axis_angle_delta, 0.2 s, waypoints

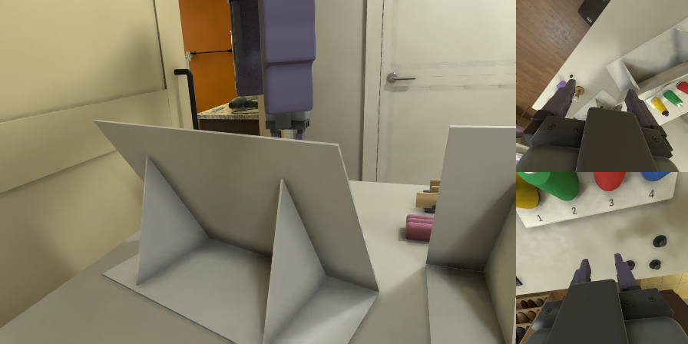R 144 -590 104, 0 1 -100, 84 -54 0, 46. L 319 -26 330, 0 0 -100, 0 -100 0, 94. Base. Camera 382 242 355, -18 -93 -31, -98 21 -6

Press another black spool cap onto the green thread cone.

right position: 1.3 -8.3 -3.1; rotation: -0.73 -0.43 -0.53 0.2
left position: 0.0 0.0 -0.1
base: 0.0 0.0 0.0
